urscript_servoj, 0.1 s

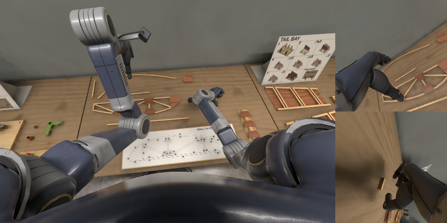R joints 43 21 -61 71 -41 -74 35, 495 -380 32, -22 -67 -71, 93 -36 6, 29, tips 16 16 107, 16 77 108, 6 44 74, -10 40 66, -21 39 60. L joints -30 50 17 106 -24 -115 -4, 506 106 353, 0 0 -100, -100 0 0, 96, tips 15 12 123, 21 -106 124, 4 -106 125, -13 -107 122, -28 -104 102. Torso joints 735. Base. Head -6 63. Camera 96 -7 716, 45 -4 -89, -10 -100 0
servoj([0.7453, 0.3582, -1.0688, 1.2313, -0.7160, -1.2981, 0.6053]) # right
rq_move(178) # right
set_thumb([0.016, 0.016, 0.107]) # right
set_index([0.016, 0.077, 0.108]) # right
set_middle([0.006, 0.044, 0.074]) # right
set_ring([-0.010, 0.040, 0.066]) # right
set_little([-0.021, 0.039, 0.060]) # right
servoj([-0.5232, 0.8738, 0.3008, 1.8519, -0.4207, -2.0063, -0.0658]) # left
rq_move(0) # left
set_thumb([0.015, 0.012, 0.123]) # left
set_index([0.021, -0.106, 0.124]) # left
set_middle([0.004, -0.106, 0.125]) # left
set_ring([-0.013, -0.107, 0.122]) # left
set_little([-0.028, -0.104, 0.102]) # left
set_torso([0.735])
set_base([0.000, 0.000, 0.0000])
set_head([-0.0991, 1.0989])

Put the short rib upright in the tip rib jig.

servoj([0.6809, 0.3870, -1.0172, 1.2080, -0.6901, -1.3725, 0.7256]) # right
rq_move(179) # right
set_thumb([0.015, 0.016, 0.107]) # right
set_middle([0.007, 0.044, 0.074]) # right
set_ring([-0.010, 0.041, 0.066]) # right
set_base([0.000, 0.000, -0.0001])
